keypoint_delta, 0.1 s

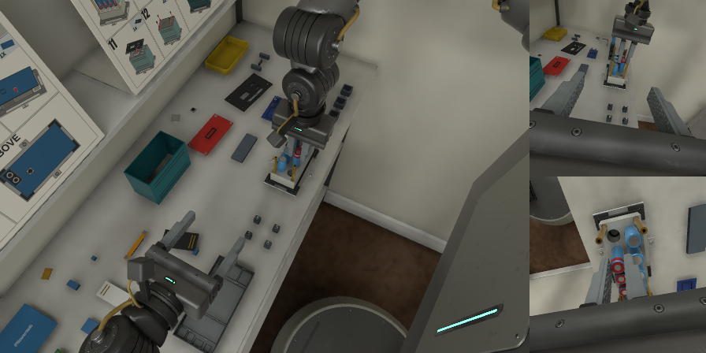R 85 645 444, 0 100 0, -89 0 45, 17. L -69 548 221, 46 20 86, 88 0 -47, 82. Base. Camera 1585, 2 86 51, 100 -2 0

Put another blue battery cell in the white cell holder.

R500500500509500496491500505 B500500500
